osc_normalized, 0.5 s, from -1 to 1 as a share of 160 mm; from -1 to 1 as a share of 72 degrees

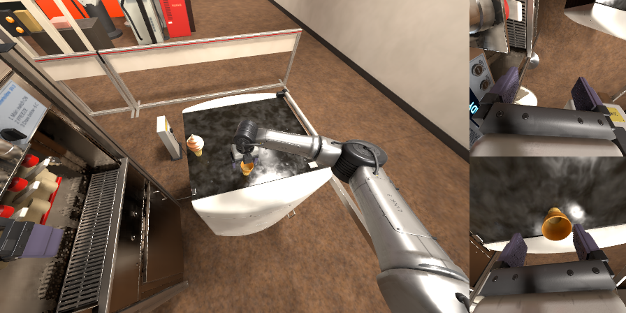R 555 -140 1058, 0 0 -100, 0 -100 0, 82. L 316 305 1362, 0 0 -100, 0 -100 0, 94. Head -14 57. Camera 228 -17 1635, 52 -13 -84, -25 -97 0

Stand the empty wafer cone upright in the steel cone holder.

[-0.016, -0.092, -0.075, 0.000, 0.000, 0.000, -0.74, 0.000, 0.000, 0.000, 0.000, 0.000, 0.000, -1.00, 0.000, 0.000]
